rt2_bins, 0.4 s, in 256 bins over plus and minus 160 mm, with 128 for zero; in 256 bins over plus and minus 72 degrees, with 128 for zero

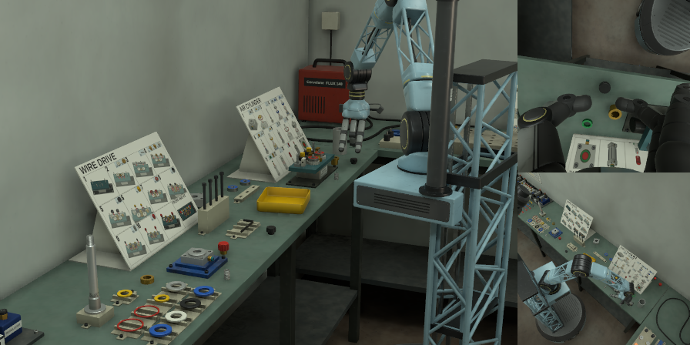R 526 -440 77, 0 0 -100, -31 95 0, 37, tips 0 -31 158, 30 121 160, 0 29 160, -30 123 159. Base. Camera -812 2098 809, 55 -78 -28, -82 -57 -1

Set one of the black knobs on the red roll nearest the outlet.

0 128 128 117 128 128 128 193 128 128 128 128 127 129 128 128 128 128 128 128 128 128 128
